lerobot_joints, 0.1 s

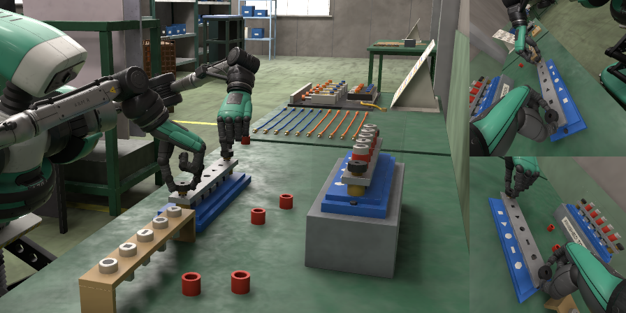R joints 133 47 -87 112 92 -71 35, 537 -57 80, -2 0 -100, 82 57 -2, 14, tips 13 26 124, 15 66 125, 7 45 64, -10 43 57, -22 42 51. L joints 128 60 -86 91 128 -85 -49, 547 207 83, 0 0 -100, -7 100 0, 14, tips 18 -27 124, 15 -66 125, 7 -45 63, -10 -42 56, -22 -42 51. Torso joints 80. Base. Camera 913 -1015 410, -27 93 -26, 96 28 0
{"right_j1.pos": 133.2, "right_j2.pos": 46.8, "right_j3.pos": -87.1, "right_j4.pos": 112.4, "right_j5.pos": 91.7, "right_j6.pos": -70.9, "right_j7.pos": 34.6, "right_grip.pos": 14, "right_thumb_x.pos": 13.3, "right_thumb_y.pos": 26.4, "right_thumb_z.pos": 123.9, "right_index_x.pos": 15.4, "right_index_y.pos": 65.8, "right_index_z.pos": 125.1, "right_middle_x.pos": 6.5, "right_middle_y.pos": 44.6, "right_middle_z.pos": 63.9, "right_ring_x.pos": -9.9, "right_ring_y.pos": 42.7, "right_ring_z.pos": 56.8, "right_little_x.pos": -21.8, "right_little_y.pos": 41.7, "right_little_z.pos": 51.4, "left_j1.pos": 128.4, "left_j2.pos": 59.5, "left_j3.pos": -86.1, "left_j4.pos": 90.9, "left_j5.pos": 128.1, "left_j6.pos": -84.5, "left_j7.pos": -49.5, "left_grip.pos": 14, "left_thumb_x.pos": 17.8, "left_thumb_y.pos": -26.6, "left_thumb_z.pos": 124.2, "left_index_x.pos": 14.9, "left_index_y.pos": -65.8, "left_index_z.pos": 125.1, "left_middle_x.pos": 6.8, "left_middle_y.pos": -44.6, "left_middle_z.pos": 62.8, "left_ring_x.pos": -9.7, "left_ring_y.pos": -42.2, "left_ring_z.pos": 56.1, "left_little_x.pos": -21.9, "left_little_y.pos": -41.6, "left_little_z.pos": 50.8, "t1.pos": 80.0, "forward.pos": 0.0, "left.pos": 0.0, "turn_left.pos": 0.0}

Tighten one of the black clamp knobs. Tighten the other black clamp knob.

{"right_j1.pos": 138.2, "right_j2.pos": 42.4, "right_j3.pos": -91.1, "right_j4.pos": 114.9, "right_j5.pos": 83.2, "right_j6.pos": -79.5, "right_j7.pos": 62.9, "right_grip.pos": 0, "right_thumb_x.pos": 14.3, "right_thumb_y.pos": 29.4, "right_thumb_z.pos": 123.9, "right_index_x.pos": 15.4, "right_index_y.pos": 62.8, "right_index_z.pos": 125.1, "right_middle_x.pos": 6.5, "right_middle_y.pos": 43.6, "right_middle_z.pos": 63.9, "right_ring_x.pos": -9.9, "right_ring_y.pos": 42.7, "right_ring_z.pos": 57.8, "right_little_x.pos": -21.7, "right_little_y.pos": 41.8, "right_little_z.pos": 51.9, "left_j1.pos": 126.7, "left_j2.pos": 51.4, "left_j3.pos": -85.6, "left_j4.pos": 79.5, "left_j5.pos": 133.7, "left_j6.pos": -97.8, "left_j7.pos": -70.4, "left_grip.pos": 0, "left_thumb_x.pos": 16.8, "left_thumb_y.pos": -29.6, "left_thumb_z.pos": 123.2, "left_index_x.pos": 15.9, "left_index_y.pos": -61.8, "left_index_z.pos": 124.2, "left_middle_x.pos": 6.8, "left_middle_y.pos": -44.7, "left_middle_z.pos": 62.7, "left_ring_x.pos": -9.8, "left_ring_y.pos": -42.0, "left_ring_z.pos": 55.9, "left_little_x.pos": -21.5, "left_little_y.pos": -41.4, "left_little_z.pos": 51.3, "t1.pos": 80.8, "forward.pos": 0.1, "left.pos": 0.1, "turn_left.pos": 0.0}
